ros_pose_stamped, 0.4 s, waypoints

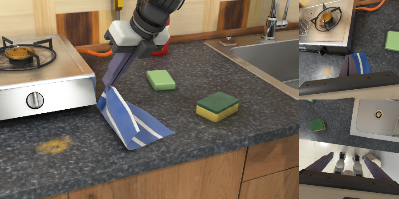R 370 45 232, 0 0 -100, 0 -100 0, 128. L 581 550 93, 45 28 -85, 26 -95 -17, 2. Camera -199 817 473, 80 -38 -46, -41 -91 4
right_pose: {position: {x: 0.3697, y: 0.0453, z: 0.2323}, orientation: {x: 1.000, y: 0.000, z: 0.000, w: 0.000}}
right_gripper: {position: 0.1280}
left_pose: {position: {x: 0.5810, y: 0.5505, z: 0.0930}, orientation: {x: -0.955, y: -0.107, z: -0.250, w: 0.119}}
left_gripper: {position: 0.0019}

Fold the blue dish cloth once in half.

right_pose: {position: {x: 0.3698, y: 0.0456, z: 0.2323}, orientation: {x: 1.000, y: 0.000, z: 0.000, w: 0.000}}
left_pose: {position: {x: 0.6053, y: 0.5225, z: 0.0570}, orientation: {x: -0.955, y: -0.101, z: -0.253, w: 0.118}}
left_gripper: {position: 0.0000}
